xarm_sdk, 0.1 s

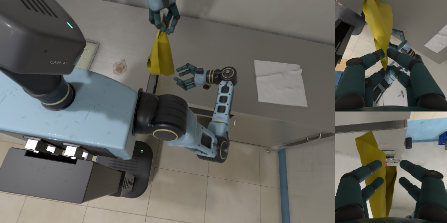R 385 -271 1065, 10 88 -46, -99 11 0, 30, tips 18 -23 130, 19 23 130, -19 23 130, -19 -23 131. L 419 -190 1311, -12 -34 -93, 59 -78 20, 0, tips 19 -2 130, 19 -14 130, -19 -7 131, -19 3 131. Camera -83 -220 1822, 36 -3 -93, 16 -98 9
right.set_servo_cartesian([384.8, -270.9, 1064.6, 179.8, 62.6, -96.8])
right.set_gripper_position(229)
right.move_thumb(18.5, -23.4, 130.3)
right.move_index(18.6, 22.8, 130.1)
right.move_middle(-18.6, 23.0, 130.3)
right.move_ring(-18.6, -22.7, 130.5)
left.set_servo_cartesian([419.5, -189.6, 1311.2, 167.7, 17.2, 33.2])
left.set_gripper_position(0)
left.move_thumb(18.9, -1.5, 129.8)
left.move_index(18.6, -13.8, 130.4)
left.move_middle(-18.6, -7.0, 131.3)
left.move_ring(-18.6, 2.7, 131.2)

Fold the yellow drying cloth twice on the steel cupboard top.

right.set_servo_cartesian([378.0, -240.3, 1061.5, 179.7, 66.8, -98.9])
right.set_gripper_position(181)
right.move_thumb(18.5, -20.4, 131.3)
right.move_index(18.6, 20.4, 130.7)
right.move_middle(-18.6, 19.6, 130.9)
right.move_ring(-18.6, -19.4, 131.1)
left.set_servo_cartesian([419.5, -189.5, 1311.3, 167.7, 17.1, 33.2])
left.set_gripper_position(2)
left.move_thumb(18.6, -18.9, 117.9)
left.move_index(18.6, 15.2, 113.7)
left.move_middle(-18.6, 22.7, 111.1)
left.move_ring(-18.6, -26.1, 110.3)
